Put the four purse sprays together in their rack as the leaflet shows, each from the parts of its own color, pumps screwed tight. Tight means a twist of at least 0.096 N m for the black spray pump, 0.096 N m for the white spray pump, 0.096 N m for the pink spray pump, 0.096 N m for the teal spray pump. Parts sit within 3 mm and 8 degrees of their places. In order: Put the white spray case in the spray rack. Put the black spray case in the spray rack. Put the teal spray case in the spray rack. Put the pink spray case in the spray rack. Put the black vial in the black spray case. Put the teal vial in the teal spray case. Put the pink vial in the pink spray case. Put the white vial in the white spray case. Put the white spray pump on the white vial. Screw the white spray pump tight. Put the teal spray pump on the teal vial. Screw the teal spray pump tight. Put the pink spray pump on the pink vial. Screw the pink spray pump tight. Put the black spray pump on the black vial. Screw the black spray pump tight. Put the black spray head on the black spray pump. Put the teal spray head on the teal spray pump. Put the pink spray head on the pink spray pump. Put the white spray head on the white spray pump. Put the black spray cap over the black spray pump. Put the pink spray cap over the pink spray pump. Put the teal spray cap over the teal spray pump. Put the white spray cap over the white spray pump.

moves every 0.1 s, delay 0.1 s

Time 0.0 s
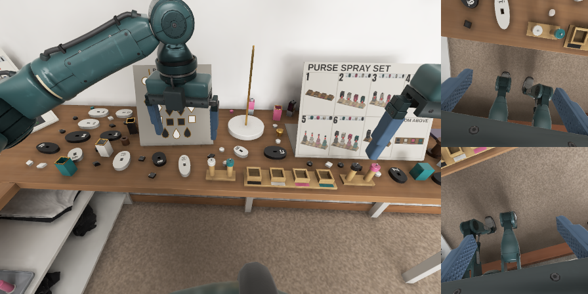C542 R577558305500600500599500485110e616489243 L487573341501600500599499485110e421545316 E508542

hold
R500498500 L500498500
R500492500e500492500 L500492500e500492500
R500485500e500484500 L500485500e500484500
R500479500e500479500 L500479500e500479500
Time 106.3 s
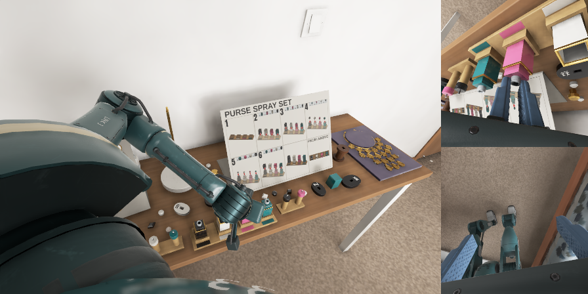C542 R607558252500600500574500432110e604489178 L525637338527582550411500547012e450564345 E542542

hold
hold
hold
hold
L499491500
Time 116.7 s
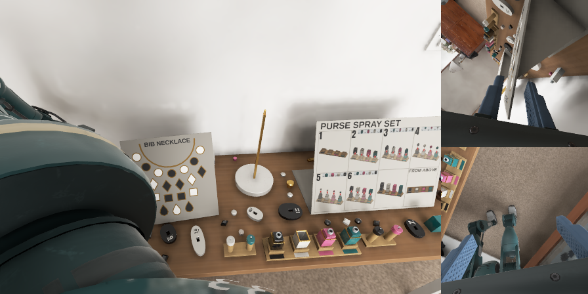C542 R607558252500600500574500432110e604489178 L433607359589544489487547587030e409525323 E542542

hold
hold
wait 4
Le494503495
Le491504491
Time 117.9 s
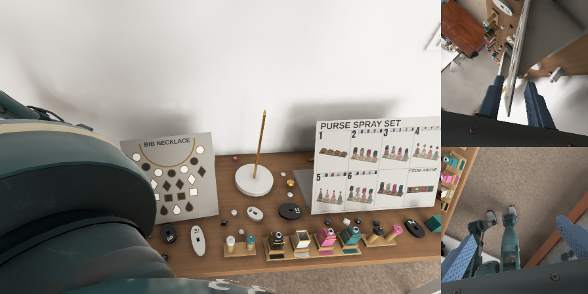C542 R607558252500600500574500432110e604489178 L433607359589544489487548587030e405527319 E542542

Le493504491
Le493505492
Le493506492
L500500500e493506491
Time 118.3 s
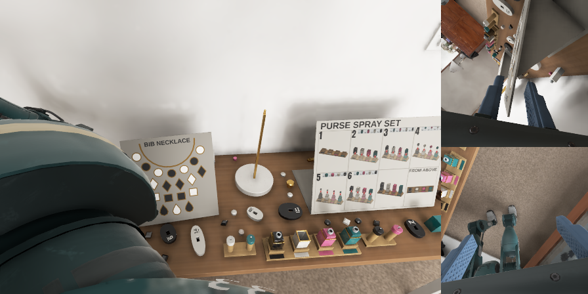C542 R607558252500600500574500432110e604489178 L433607359589544489487548587030e402530315 E542542

Le494506493
Le494506492
Le493508491
Le493509491
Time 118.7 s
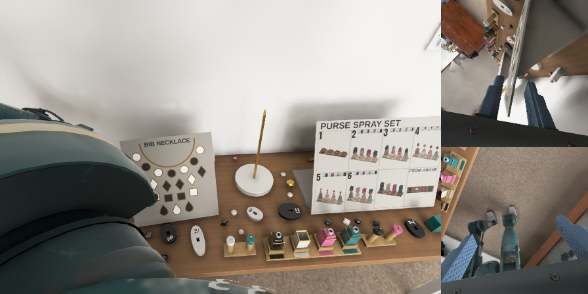C542 R607558252500600500574500432110e604489178 L433607359589544489487548587030e399532311 E542542

L500500500e494509493
Le495508493
hold
hold
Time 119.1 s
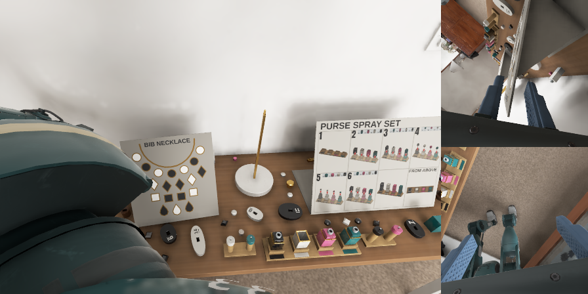C542 R607558252500600500574500432110e604489178 L433607359589544489487548587030e397535308 E542542

hold
hold
hold
Le496507494
Le494511490
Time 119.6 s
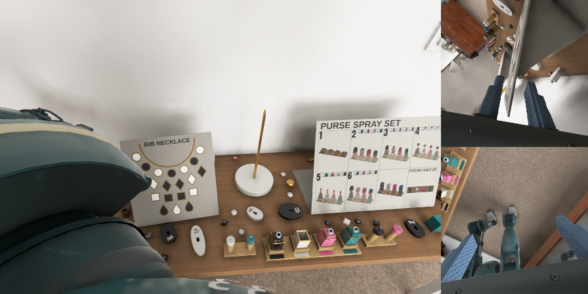C542 R607558252500600500574500432110e604489178 L433607359589544489487548587030e397535308 E542542

Le494512490
Le495512492
Re500501500 L501500501e496514492
Le496515492
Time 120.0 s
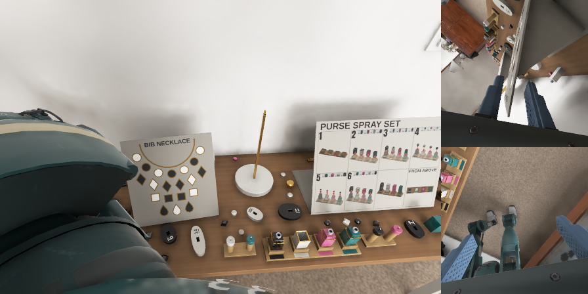C542 R607558252500600500574500432110e604489178 L433607359589544489487548587030e394540304 E542542

Le497514492
Le496519489
Le497520490
hold
